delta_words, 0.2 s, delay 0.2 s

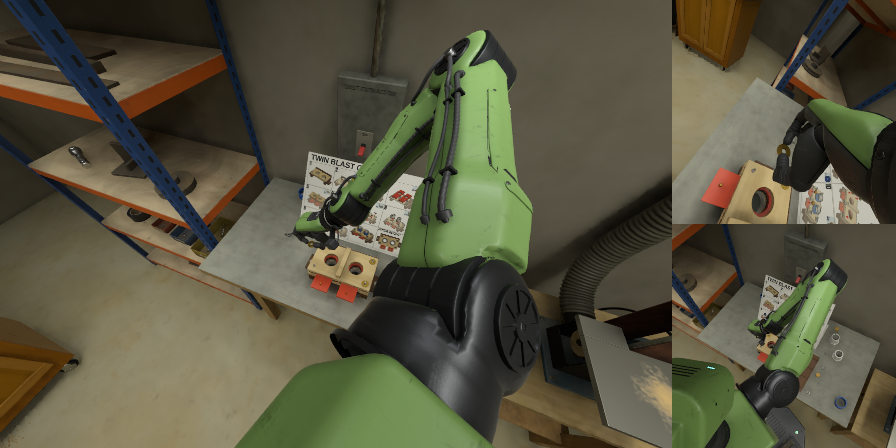R -70 550 361, 0 100 0, -89 0 45, 7, tips 17 31 107, 18 61 108, 6 44 65, -11 42 58. Base. Head -49 52. Camera 747, 0 78 62, 100 0 0

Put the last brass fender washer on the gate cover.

R down 7 close 7t500503498i501495498m500500500r500500500 B500500500
